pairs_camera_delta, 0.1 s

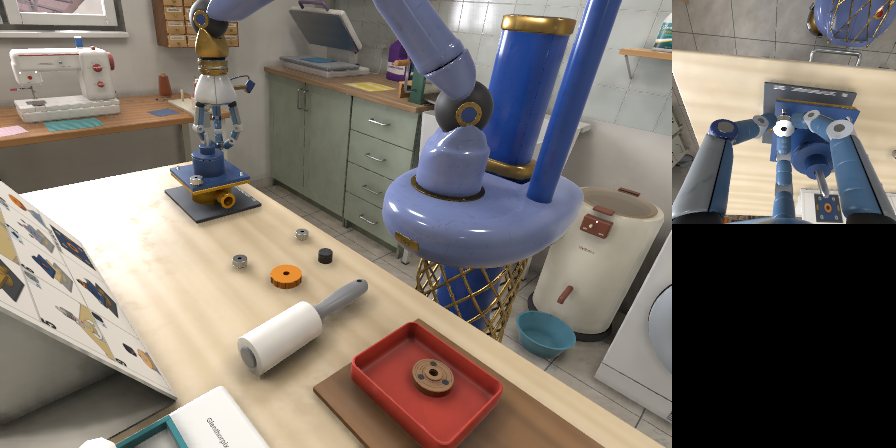R -266 -187 926, -6 88 48, 28 48 -83, 19, tips 0 -18 146, 16 9 146, -14 8 145. Base. Camera 410, 6 -88 -48

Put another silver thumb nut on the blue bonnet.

position x=+0 y=+5 z=+3 grip=-15 thumb thumb_x=+0 thumb_y=+10 thumb_z=-5 index index_x=-14 index_y=-9 index_z=-8 middle middle_x=+12 middle_y=-6 middle_z=-7 | base forward=+0 left=+0 turn_left=+0.0
